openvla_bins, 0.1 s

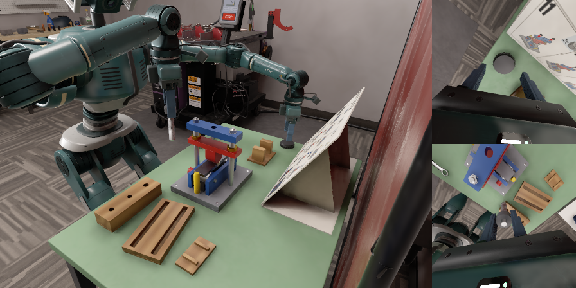R -117 -87 687, -1 87 49, 32 46 -82, 29. L 280 -42 1041, -1 88 48, -14 48 -87, 75. Base. Camera 522, 1 -87 -49

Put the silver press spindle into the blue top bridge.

136 122 128 128 128 128 1 128 128 128 128 128 128 173 128 128 128
